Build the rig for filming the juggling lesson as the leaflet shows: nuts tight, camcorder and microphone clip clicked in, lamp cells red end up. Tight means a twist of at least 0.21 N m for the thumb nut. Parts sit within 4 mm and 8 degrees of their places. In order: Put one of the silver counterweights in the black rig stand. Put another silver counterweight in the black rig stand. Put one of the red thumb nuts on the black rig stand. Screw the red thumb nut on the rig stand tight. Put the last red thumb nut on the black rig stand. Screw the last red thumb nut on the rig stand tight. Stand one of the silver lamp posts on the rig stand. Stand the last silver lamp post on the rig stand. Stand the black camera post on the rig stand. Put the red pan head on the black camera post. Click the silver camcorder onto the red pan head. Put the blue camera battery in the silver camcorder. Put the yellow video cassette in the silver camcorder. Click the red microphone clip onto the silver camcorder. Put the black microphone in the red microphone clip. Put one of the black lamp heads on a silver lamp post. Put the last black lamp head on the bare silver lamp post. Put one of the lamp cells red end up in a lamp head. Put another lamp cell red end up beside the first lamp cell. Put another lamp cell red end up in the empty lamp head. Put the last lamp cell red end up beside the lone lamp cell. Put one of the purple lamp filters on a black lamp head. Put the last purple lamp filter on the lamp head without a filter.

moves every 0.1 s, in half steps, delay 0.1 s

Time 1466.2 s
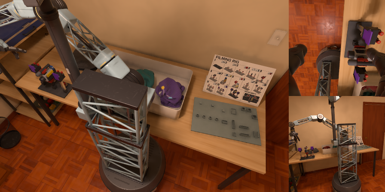C553 R279709476500600501538499593125t500425676i530625657m500574678r470624657e391613463

R493496488499500502500t500490500m500511499e498502504
R497498492t500492501m500510500
hold
Rt500495500
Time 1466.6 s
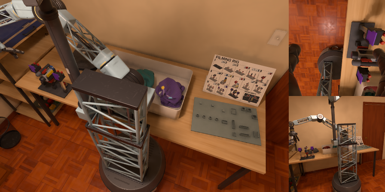C553 R278708473500600500538500593152t500412676i530625657m500589678r470624657e390614463

R500498500t500497499
hold
hold
hold
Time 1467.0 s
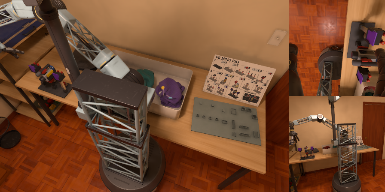C553 R278708473500600500538500593152t500408676i530625657m500591678r470624657e390614463

hold
hold
hold
hold
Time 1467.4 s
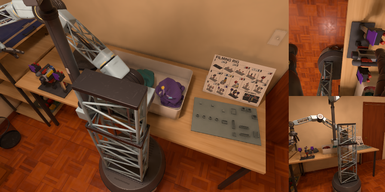C553 R278708473500600500538500593152t500407676i530625657m500591678r470624657e390614463

hold
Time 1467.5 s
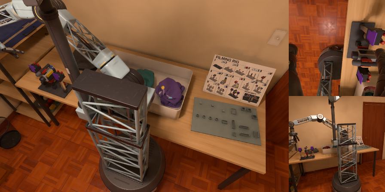C553 R278708473500600500538500593152t500407676i530625657m500591678r470624657e390614463

hold
hold
hold
hold
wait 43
done
